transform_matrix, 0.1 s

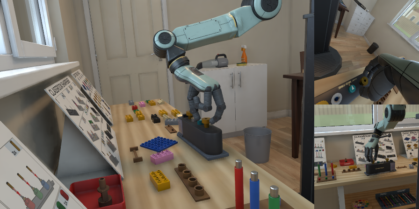R 508 -50 115, 1 1 -100, -40 92 0, 38, tips 19 27 148, 30 84 150, 8 85 150, -13 48 80. Base. Camera 955 542 325, -42 -88 -21, -89 45 -9
matrix: -0.917 -0.398 0.011 0.508 -0.398 0.917 0.008 -0.050 -0.013 0.003 -1.000 0.115; gripper: 0.038; thumb: 0.019 0.027 0.148; index: 0.030 0.084 0.150; middle: 0.008 0.085 0.150; ring: -0.013 0.048 0.080
base: 0.000 0.000 0.000

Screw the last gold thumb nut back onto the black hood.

matrix: -0.857 -0.515 -0.001 0.507 -0.515 0.857 0.000 -0.051 0.000 0.001 -1.000 0.114; middle: 0.008 0.086 0.150
